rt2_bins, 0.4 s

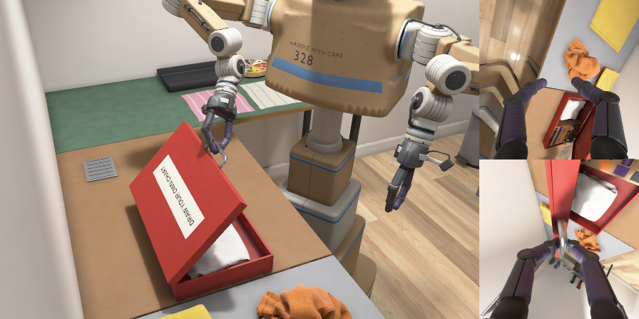R 511 -107 268, 73 27 -63, -67 46 -59, 0, tips 0 -2 144, 0 6 148. L 452 351 247, 43 -4 -90, 89 -10 44, 40, tips 0 28 146, 0 -28 147. Base. Camera 1334 498 905, -70 -45 -55, -55 84 1

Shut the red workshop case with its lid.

0 104 144 94 124 121 128 255 128 128 128 128 128 128 128 128 128 128 128 128 175 128 128 128 128 128 128 128 128 128
